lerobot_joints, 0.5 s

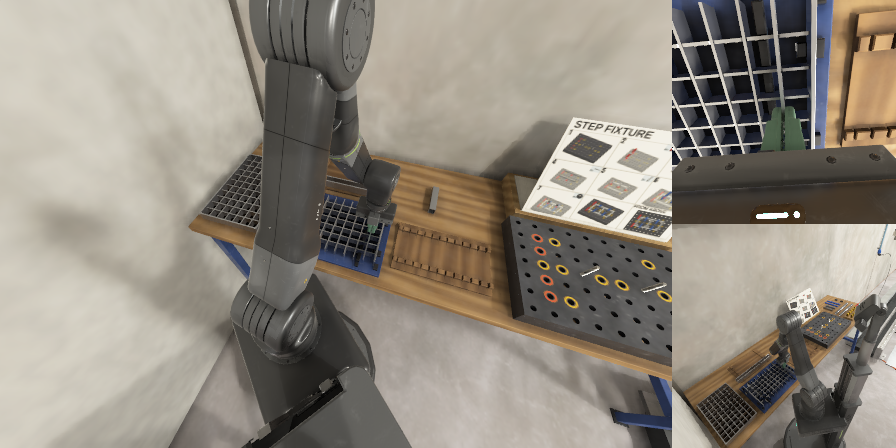R joints 60 35 109 0 36 -10, 190 -363 45, 0 0 -100, -76 -64 0, 2. Torso joints 480. Base. Head -32 54. Camera -108 -40 659, 50 -30 -81, -52 -85 0
{"j1.pos": 60.4, "j2.pos": 35.0, "j3.pos": 108.7, "j4.pos": -0.2, "j5.pos": 36.2, "j6.pos": -10.4, "grip.pos": 2, "t1.pos": 480.0, "forward.pos": 0.0, "left.pos": 0.0, "turn_left.pos": 0.0, "pan.pos": -31.6, "tilt.pos": 54.3}

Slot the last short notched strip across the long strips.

{"j1.pos": 60.3, "j2.pos": 36.7, "j3.pos": 109.0, "j4.pos": -0.2, "j5.pos": 34.3, "j6.pos": -10.3, "grip.pos": 0, "t1.pos": 480.0, "forward.pos": 0.1, "left.pos": 0.1, "turn_left.pos": 0.0, "pan.pos": -31.6, "tilt.pos": 54.3}
